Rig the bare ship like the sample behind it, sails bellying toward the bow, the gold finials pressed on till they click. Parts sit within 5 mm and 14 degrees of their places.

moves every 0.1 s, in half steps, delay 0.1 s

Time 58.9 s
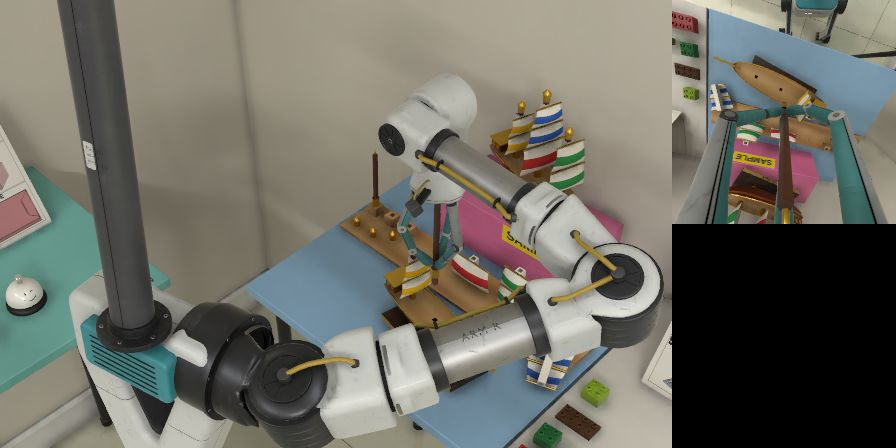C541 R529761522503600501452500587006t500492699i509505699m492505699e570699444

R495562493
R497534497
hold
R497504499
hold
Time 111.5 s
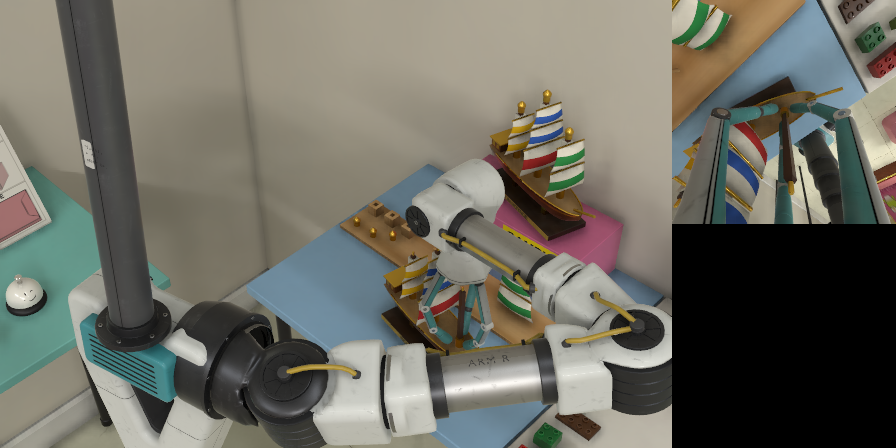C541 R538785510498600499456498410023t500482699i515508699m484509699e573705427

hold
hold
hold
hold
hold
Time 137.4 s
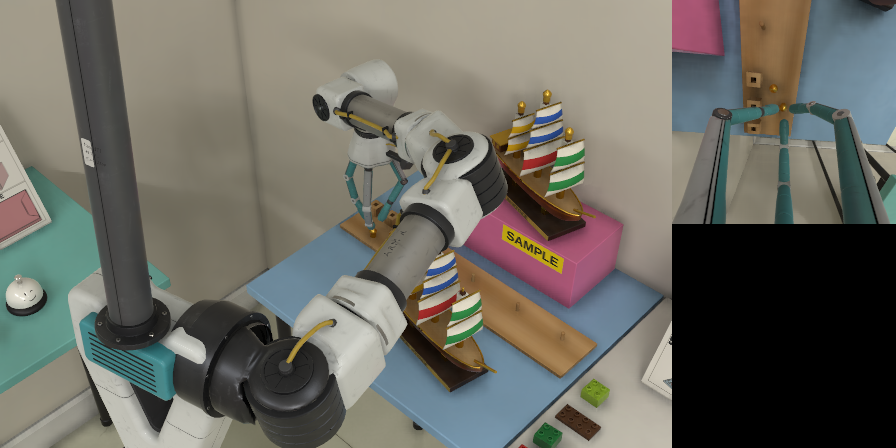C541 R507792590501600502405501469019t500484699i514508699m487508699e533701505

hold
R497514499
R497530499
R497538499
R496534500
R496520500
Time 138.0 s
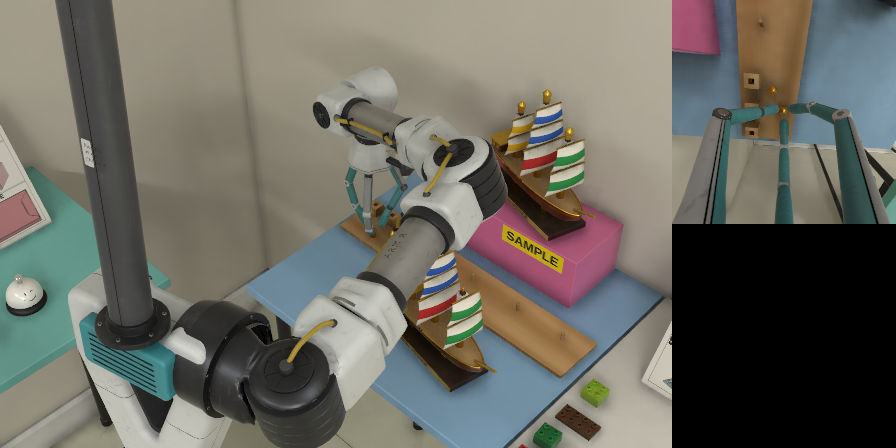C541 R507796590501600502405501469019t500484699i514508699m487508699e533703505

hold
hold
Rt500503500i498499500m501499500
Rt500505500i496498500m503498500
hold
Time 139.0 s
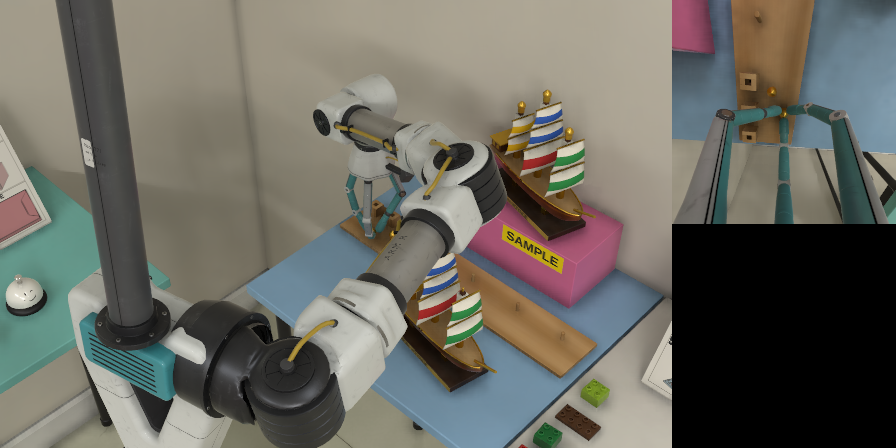C541 R507799591501600503405501469010t500489699i510506699m489506699e533705505

R497484499
R497478499
R497478499i491495497
R497484499t500507498m510494497
Re496496502
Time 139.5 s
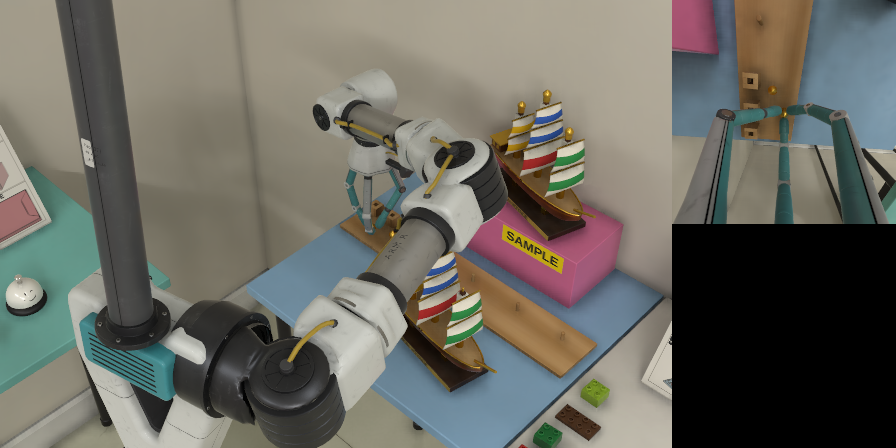C541 R507796590501600503405502469010t500489699i510506699m489506699e534704505

hold
hold
hold
R500482494
R502462484500504500500
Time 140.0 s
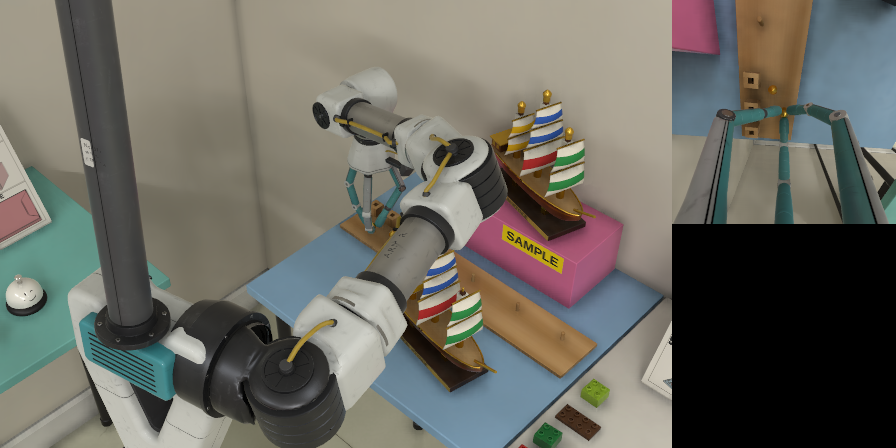C541 R507796590501600503405501469010t500489699i510506699m490506699e533703505

R512434462500510500500e527456467
R522416439500518500500
R531410418500524500500
R535412403500528500500
R537416398500530500500e558440411
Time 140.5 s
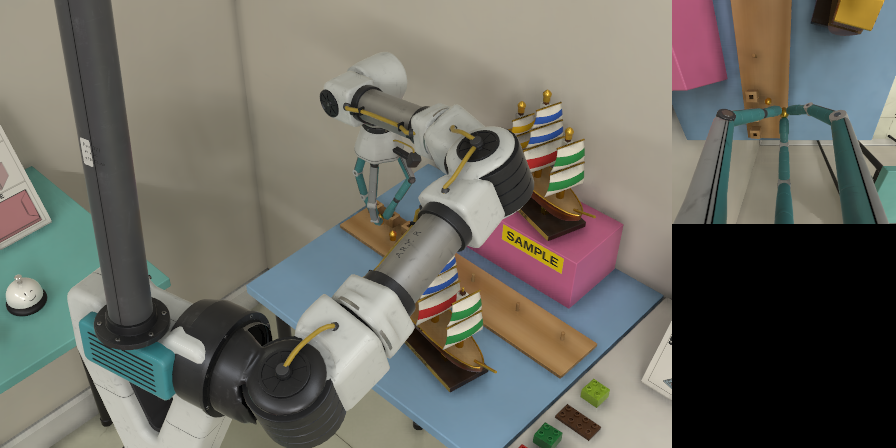C541 R511782580501600503402502479010t500489699i510506699m490506699e540694497

R537418398498532501500
R537418396498532501500
R537418396498532501500
R536418394498532501500e539456397
R535420392497532499500
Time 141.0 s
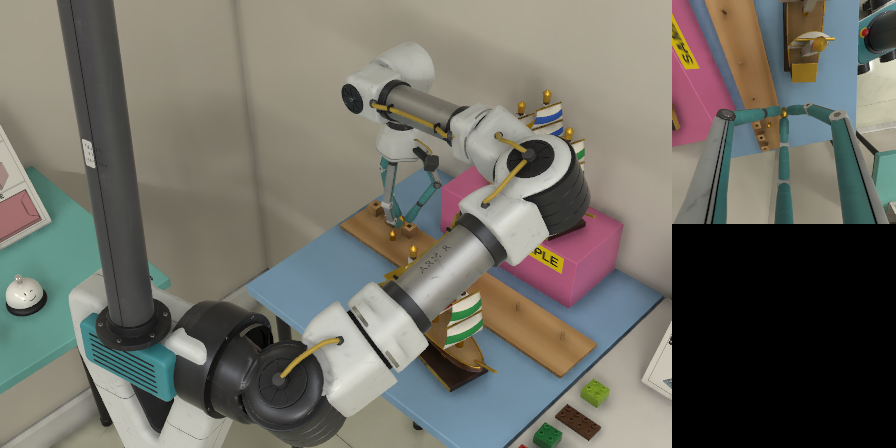C541 R520764557501600504400501502010t500489699i510506699m490506699e552682476

R536420394497532499500
R537422396498530501500
R537422396498530501500e523478390
R537422396498532501500e519482390
R536422394497532499500m510493496e515486390
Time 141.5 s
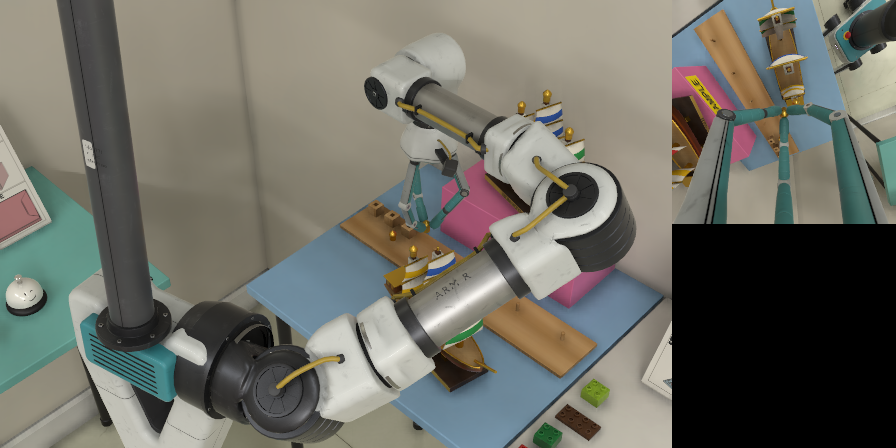C541 R528748535502600503403501525010t500489699i510506699m490506699e559675452

R537430391497532499500e514496388
R540454388497534499500e517514386
R538486389498534501500e520532387
R530532411498526501500e522546413
R518564445498518501500e520548444
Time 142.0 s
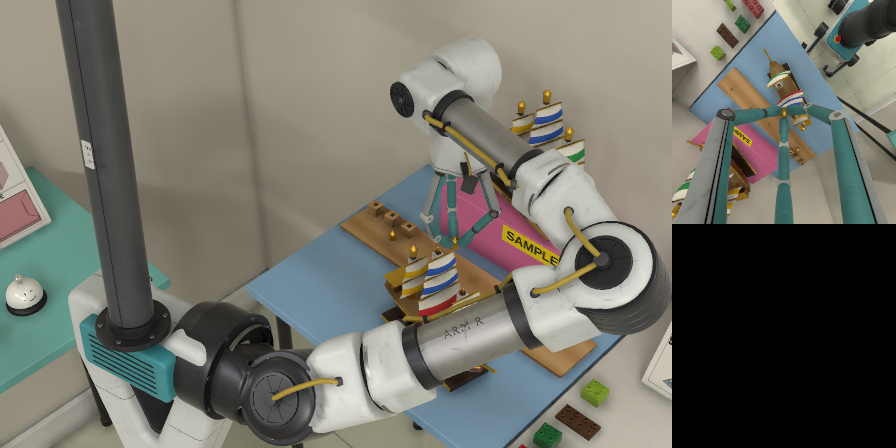C541 R536738511502600503412501547010t500489699i509506699m490506699e563674428

R506572474
R499558492497504499500
R497534497
hold
hold
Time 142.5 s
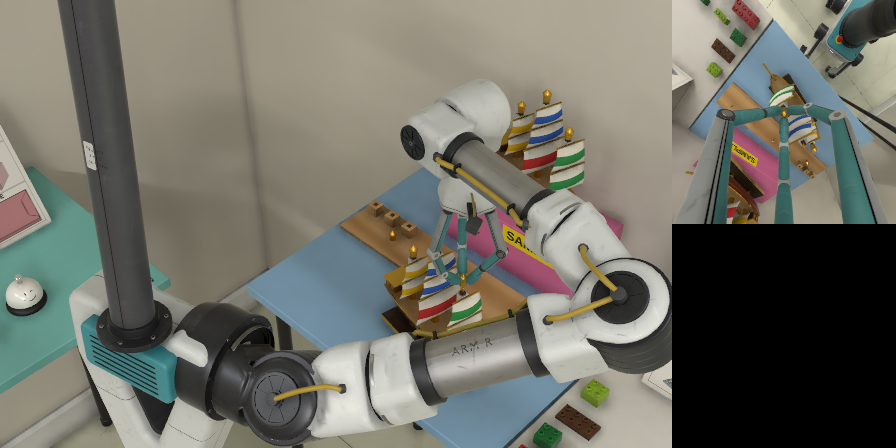C541 R538750506503600501415502552010t500489699i509506699m490506699e566681421

hold
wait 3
R499500498510500502500
R502504495519500503500
R502504495519500503500
R502504495
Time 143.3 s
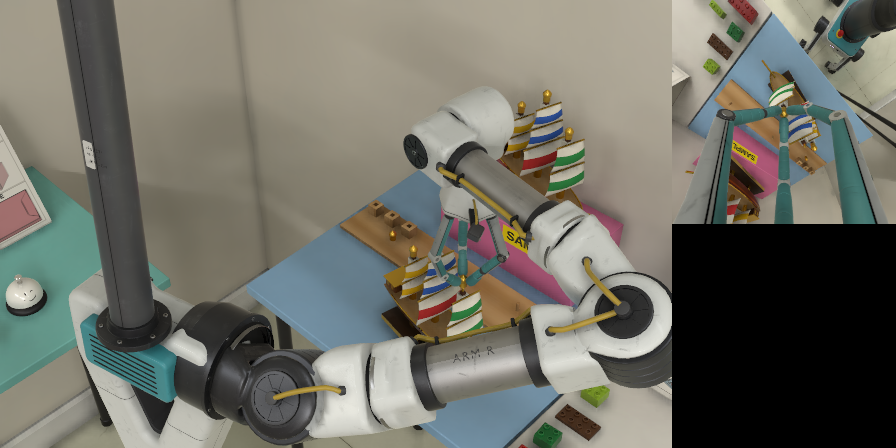C541 R539752506501600507415498552010t500489699i509506699m490506699e567684418

R500504500
R498508501
R497508499m511494495
R497508499
hold
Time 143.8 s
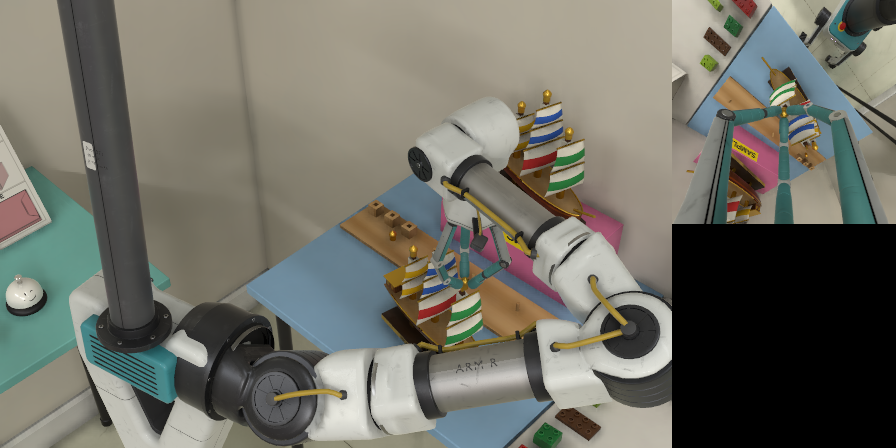C541 R539753506501599510415495552010t500489699i509506699m490506699e567687415

hold
hold
R497502499
R496498500
R491494499496500491500
R487494501493500483500
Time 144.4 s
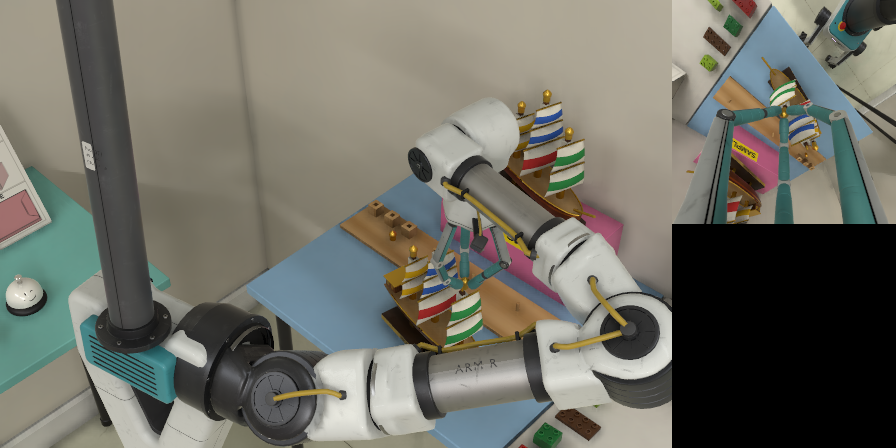C541 R539753506501599510415495552010t500489699i509505699m490506698e567687415

R487494501
R490496502496500491500
hold
hold
hold
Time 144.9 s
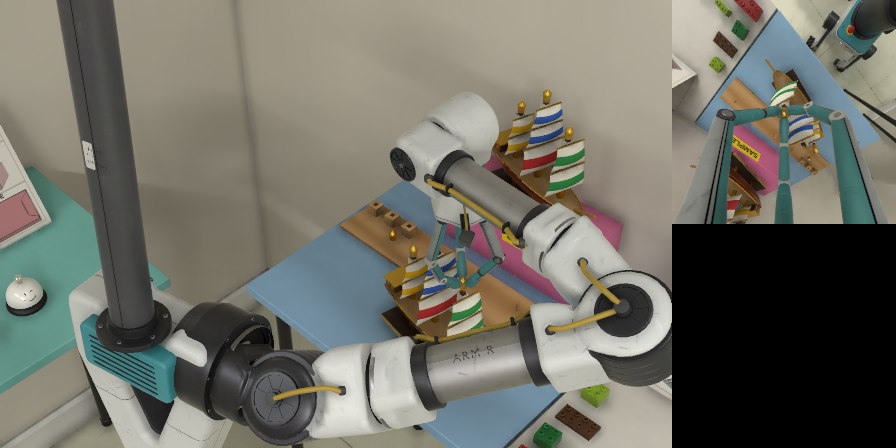C541 R538752506508599507415503552010t500489699i509506699m490506698e566683419

hold
R499494498505500502500
R500492496508500503500
R500494496508500503500
R498498496
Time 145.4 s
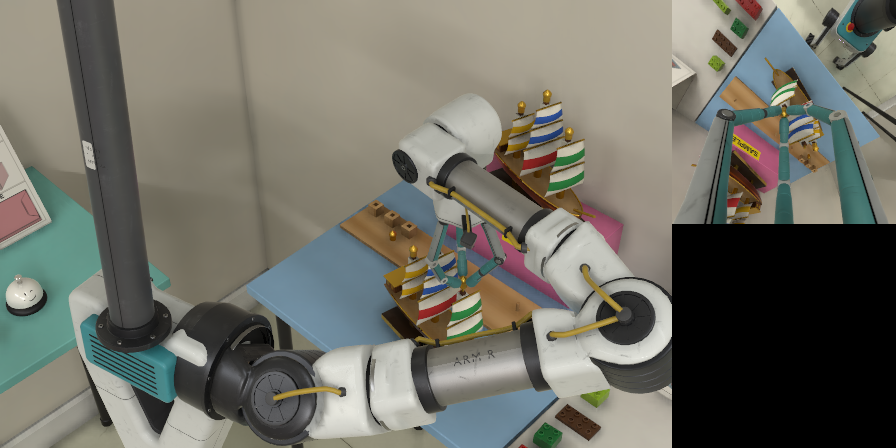C541 R539752506507599510415501552010t500489699i509506699m490506698e567685417

R497502499501500502500
R497506499
R497508499
R497508499e501504493
hold
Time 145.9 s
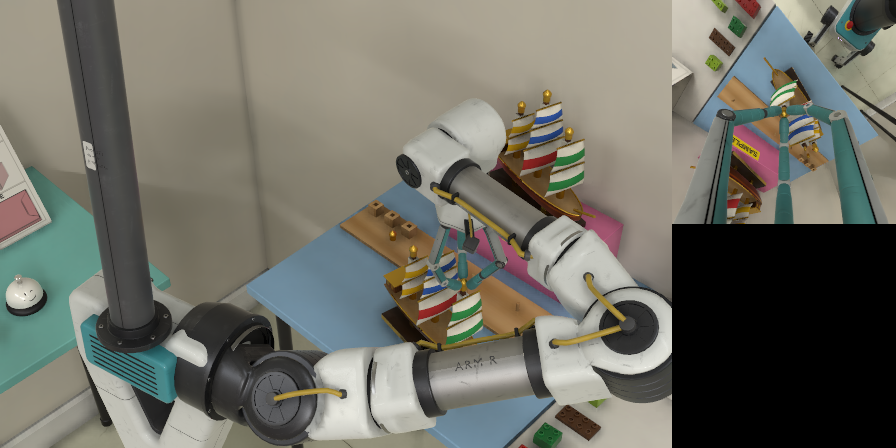C541 R539753506506599511415500552010t500489699i509506699m490506698e567686416

hold
R497500499
hold
hold
hold
R496500502
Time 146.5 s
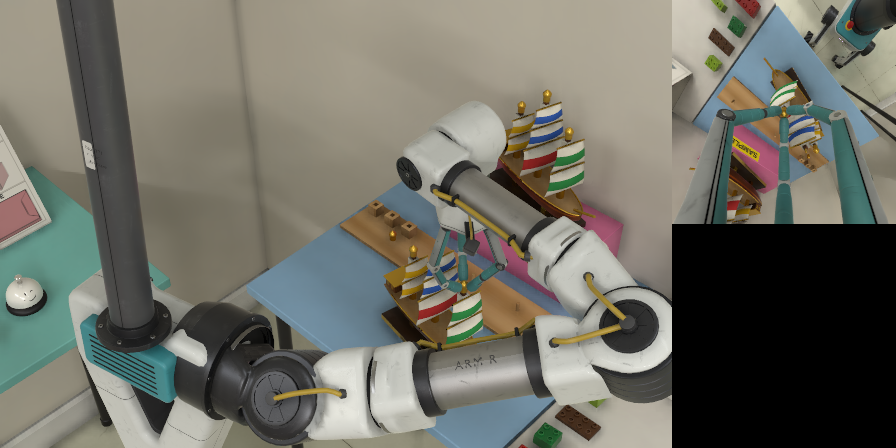C541 R539754506506599511415500552010t500489699i509506699m490506698e567686416

R494504502
R494506502i492494497m510493496
R496506500
R496506500
R497504499
R497496499
